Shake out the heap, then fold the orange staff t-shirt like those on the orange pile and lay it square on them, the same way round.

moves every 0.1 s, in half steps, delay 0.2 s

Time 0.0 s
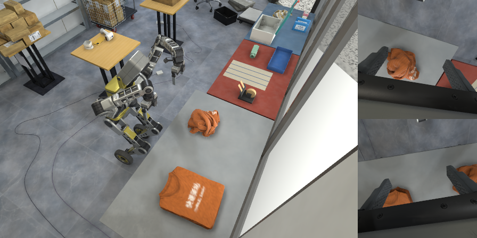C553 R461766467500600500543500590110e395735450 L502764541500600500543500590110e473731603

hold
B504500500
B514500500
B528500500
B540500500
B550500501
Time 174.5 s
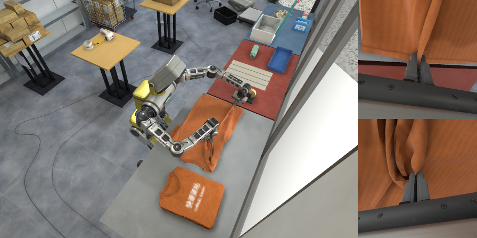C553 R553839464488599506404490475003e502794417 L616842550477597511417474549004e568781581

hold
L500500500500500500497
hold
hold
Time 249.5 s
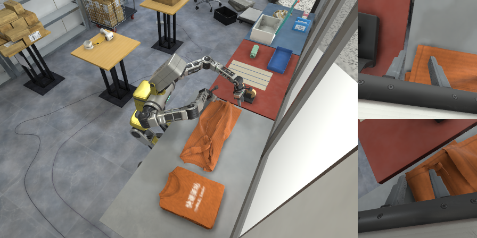C553 R580830562555570546564500424045e525769473 L629830543529594482448500415045e558774599

R501500497 L505500457500508500500 B500500517
R502500495 L504500460500508500500 B500500515
R503500492 L503500462500506500500 B500500512
R504500491500502500500 L503500467500504500500 B500500509
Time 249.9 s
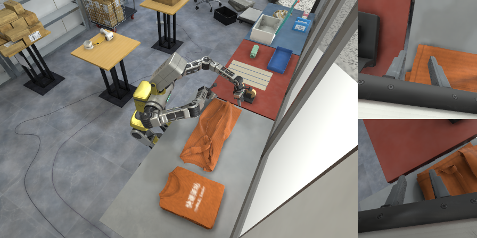C553 R578830568552569549569500427045e528769476 L629830543529594482447500415045e556774598

R505500488500504500500 L503500471500504500500 B500500505
R504500487500504500500 L503500479500504500500
R504500487 L503500483500504500500
R504500491500502500500 L503498487
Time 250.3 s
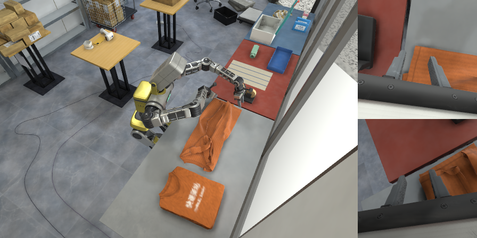C553 R578830568553569549568500427045e529769475 L629830539528594482446500416045e557774594

R503500496 L501500493
hold
L500500500
hold
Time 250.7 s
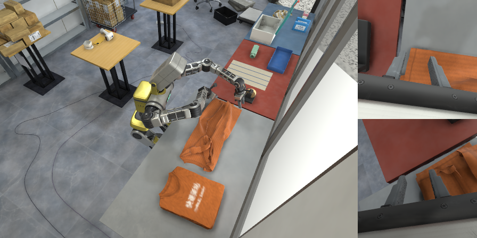C553 R578830567553569549568500426045e529769475 L629830537528594482445500416045e557774593

hold
R503504501 L500506500
R505510502 L500512500
R508518503 L497520499
R508522503e504528498 L497524499
R508526503e505540497 L497528499
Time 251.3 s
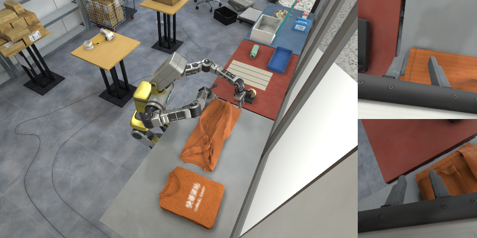C553 R579833567553570549568500426045e529771475 L629832537528594482445500416045e557775593

R508528503 L499530498
R506528504 L500532500
R504528504e501532502 L500532500
R502526504e502538499 L500528500
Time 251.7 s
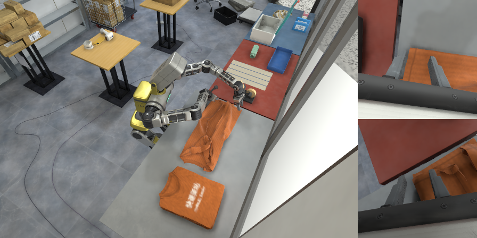C553 R581839568553569549568500426045e530778476 L629839537528594482445500416045e558778593

R503522501e501526502 L500522500
R500518500e500516500 L500516500e500510500
R500512500 L500512500e500506500
R500506500 Le498500501
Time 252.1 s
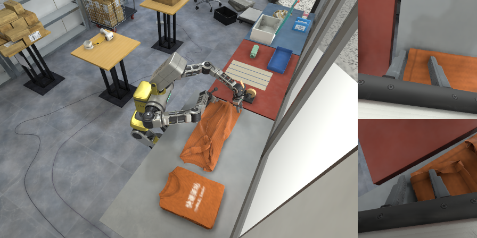C553 R581844568553569549568500426045e530784476 L629844537528594482445500416045e558781592

hold
hold
hold
R500504500501500502493 L500500500500500500492
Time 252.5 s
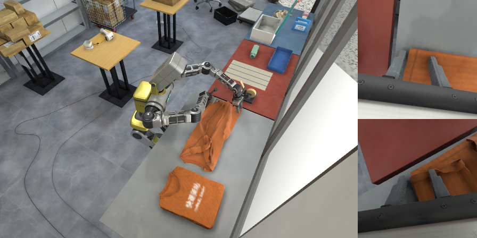C553 R581844568553569549568500426045e530784476 L628845537528594482445500416045e558781592

hold
hold
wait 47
R500504500498500501493 L500500500500500500493
hold
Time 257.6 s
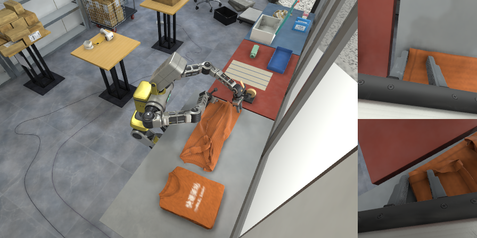C553 R582844568553569549568500426038e530784476 L628845537528594482445500416037e558781592

hold
R498504501501500502497 L501502502500500500497
hold
hold
